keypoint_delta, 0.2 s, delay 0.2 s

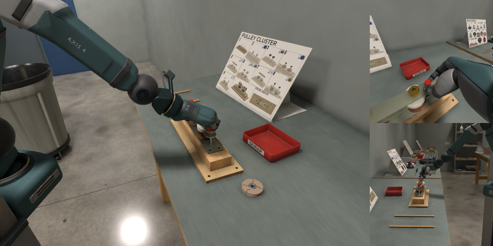R 51 378 610, 31 79 53, 86 1 -51, 4, tips 15 33 124, 16 60 125, 7 45 62. Base. Camera 505, -3 51 86, 100 7 0

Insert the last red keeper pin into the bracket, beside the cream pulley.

R501497501503499498496499502t501519493i503481493m500500500 B500500500
